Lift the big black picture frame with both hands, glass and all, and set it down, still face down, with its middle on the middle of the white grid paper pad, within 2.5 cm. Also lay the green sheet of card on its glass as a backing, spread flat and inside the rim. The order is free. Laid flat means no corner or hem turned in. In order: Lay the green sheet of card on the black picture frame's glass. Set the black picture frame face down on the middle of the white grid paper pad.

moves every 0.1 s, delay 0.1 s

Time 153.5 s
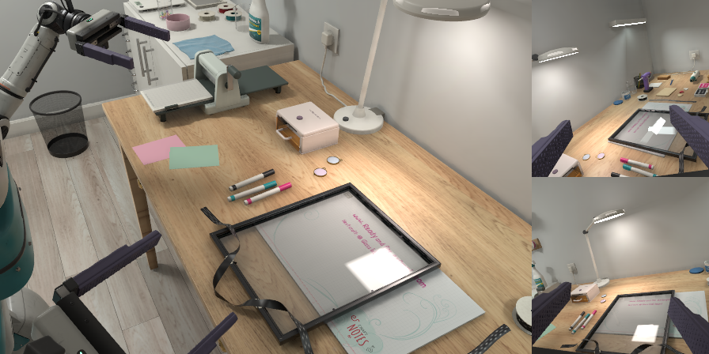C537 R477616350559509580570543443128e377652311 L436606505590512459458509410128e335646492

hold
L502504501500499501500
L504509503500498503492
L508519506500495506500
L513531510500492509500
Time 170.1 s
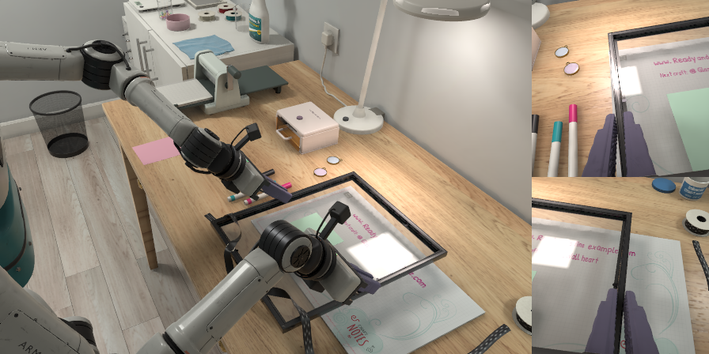C537 R549673396562571534548500412011e450648329 L511673461562571534548501412010e414606485

R512483496e513488495 L512484496
R513489495e509492499 L513489495
R513494495 L513494495
R514498495 L514498495
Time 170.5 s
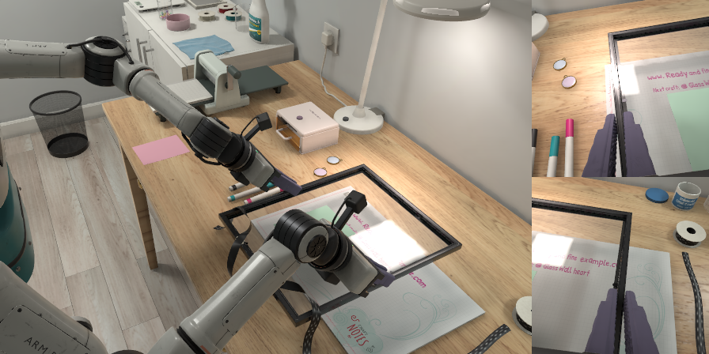C537 R554667394562571534548500412011e456643327 L516667459561571534548501412010e417602481

R514502495 L514502495
R513506495 L513506495
R512510495500501499500 L512510495500500499500
R511513496 L511513496
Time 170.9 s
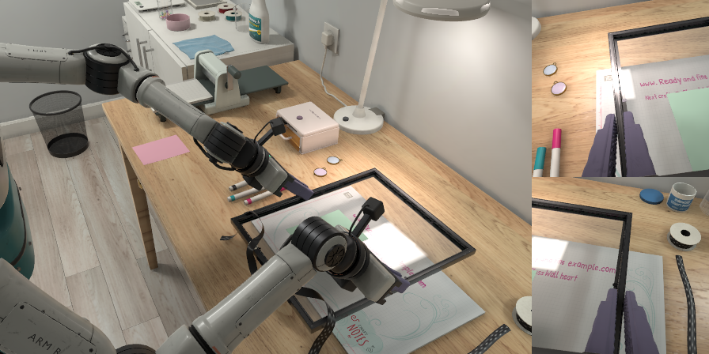C537 R560669392562571534548500412011e459641328 L523669457561571534548501412010e420603475

R510515497 L509515497
R507516497 L507517497
R505516497 L505516497
R502515498 L502514499
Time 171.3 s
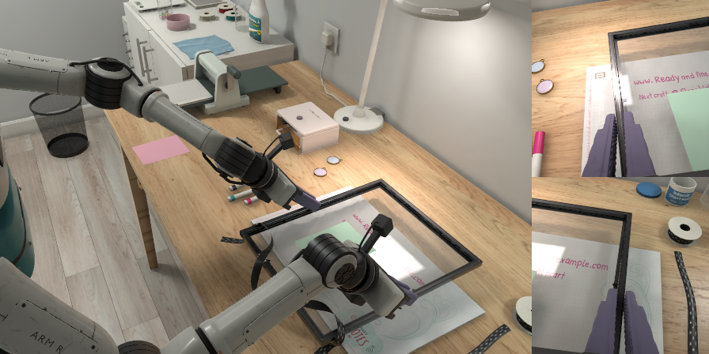C537 R564676391562571534548500412011e459641329 L527676455562571534548500412010e421607467

R501512499 L501511499
R500509499 L500509500
R500506499 L500506499
R500504500 L500504500
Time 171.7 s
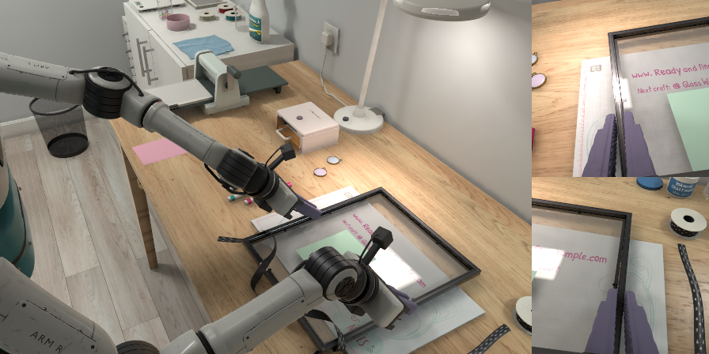C537 R565682391562571534548500412011e458642330 L527682455562571534548500412010e421610463

R500502500 L500502500
hold
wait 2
R500500500500500500532 L500500500500500500532
hold
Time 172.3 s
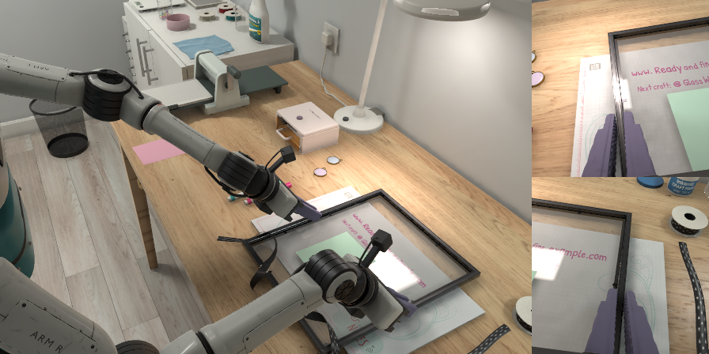C537 R565683391562570534547500412011e458642330 L528683455562571534548500412010e421611462

hold
hold
L499500500
hold
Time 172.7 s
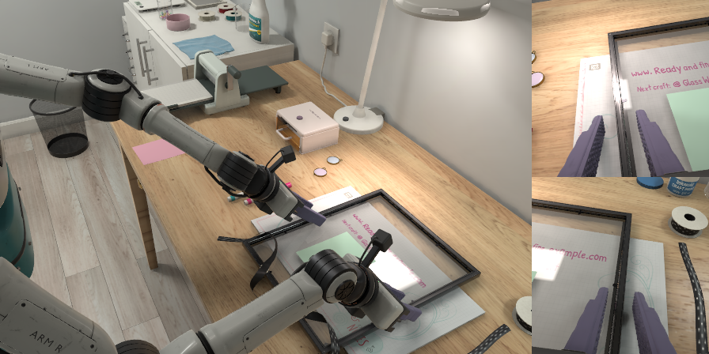C537 R565683391563570534548500412042e458642330 L528683455562571534548500412042e421611462

R500500500
R500499500
R500496500500500500503 L500497500500500500503
R500491500 L500491500
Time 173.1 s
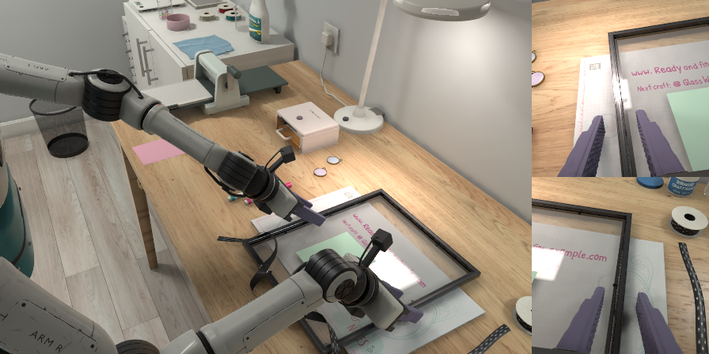C537 R565683391562570534548500412043e458642330 L527683455562571534548500412042e421611462

R499484499500500500511 L499483500500500500511
R497475498 L497475499
R492468495500500501533 L493468496500500500527
R486463492 L486463492
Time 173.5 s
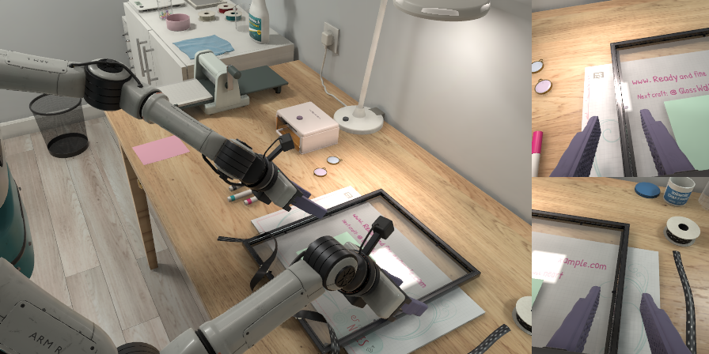C537 R564674390563570534547500412064e459641328 L526674454562571534548500412063e421608466

R482462490500500500529e498499486 L482461490500500500529
R481464490e498499488 L481463490
R484470491499500500509 L484470492500499500509
R489480495 L490480494
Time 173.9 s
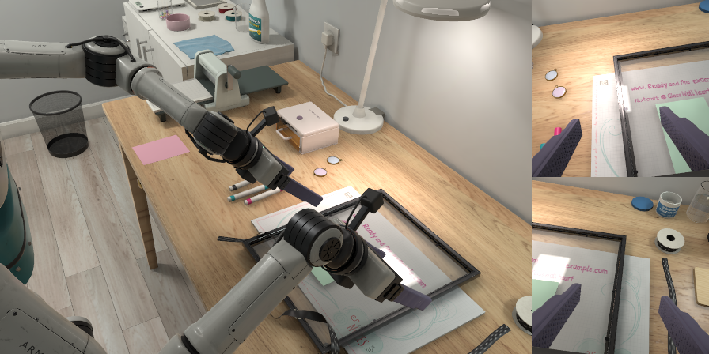C537 R556658386563570534547500412111e459640322 L519658450563570534547500412110e420599475

R494490497 L494489497
R498496499 L497496499500500501500
L500499499
hold
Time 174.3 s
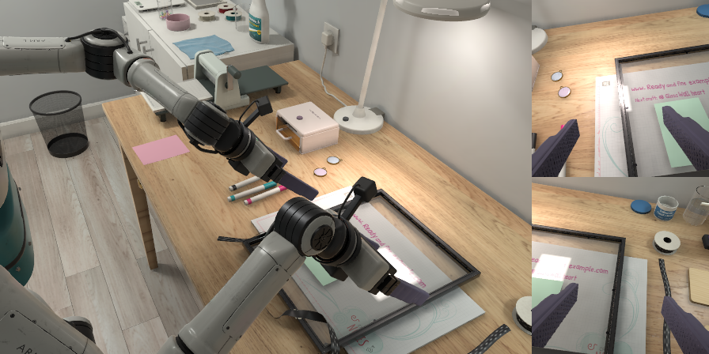C537 R554653385563571533547500412111e459639320 L516653449562571534548500412110e420596477

hold
hold
hold
hold
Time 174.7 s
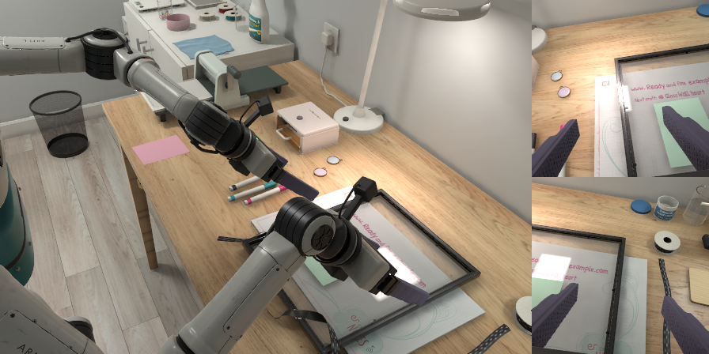C537 R554653385563571533547500412111e459639320 L516653449562571534548501412110e420596477

hold
hold
hold
hold
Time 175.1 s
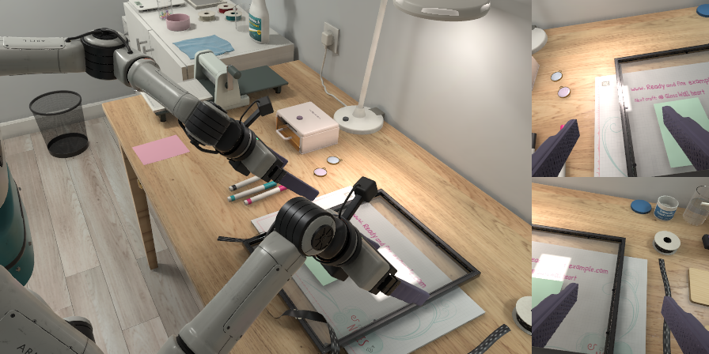C537 R554653385563571533547500412111e459639320 L516653449562571534548501412110e420596477

done
